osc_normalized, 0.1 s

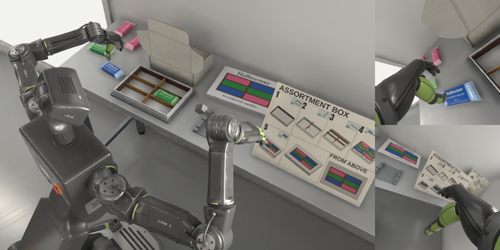R 408 -368 299, 0 0 -100, 100 0 0, 96, tips 15 -12 123, 21 106 124, 4 106 125, -13 107 122, -28 104 102. L 495 492 88, -5 17 -98, -95 -32 -1, 62, tips 15 -8 124, 24 -85 126, 6 -85 125, -10 -40 66, -21 -39 59. Base. Camera -197 -866 1329, 40 50 -76, 75 -66 -3

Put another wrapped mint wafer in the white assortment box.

[0.000, 0.000, 0.000, 0.000, 0.000, 0.000, -1.00, 0.000, 0.000, 0.000, 0.000, 0.000, 0.000, 0.000, 0.000, 0.000, 0.000, 0.000, 0.000, 0.000, 0.000, 0.000, -0.001, 0.181, -0.001, -0.045, -0.014, -0.003, -0.28, 0.000, 0.000, 0.000, 0.000, 0.000, 0.000, 0.000, 0.000, 0.000, 0.000, 0.000, 0.000, 0.000, 0.000, 0.000, 0.000, 0.000, 0.000]
